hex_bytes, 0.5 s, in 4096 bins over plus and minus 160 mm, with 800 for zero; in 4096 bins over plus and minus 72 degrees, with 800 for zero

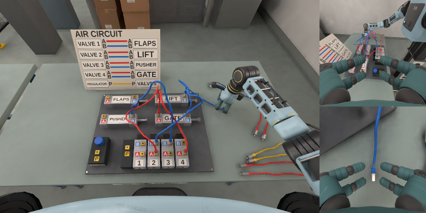R 301 626 410, -9 99 4, 44 1 90, 27, tips 19 -21 109, 19 21 109, -19 22 109, -19 -22 109. L -416 256 224, 94 34 9, 10 -1 -99, 25, tips 19 21 109, 19 -21 109, -19 -21 109, -19 21 109. Base. Head 0 57. Camera 1478, 0 84 54, 100 0 0

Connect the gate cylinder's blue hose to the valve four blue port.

80D8039648007FA7FAC18800800800800800800800800800800800800800800800800800800C5A800800800800800800800800800800800800800800800800800
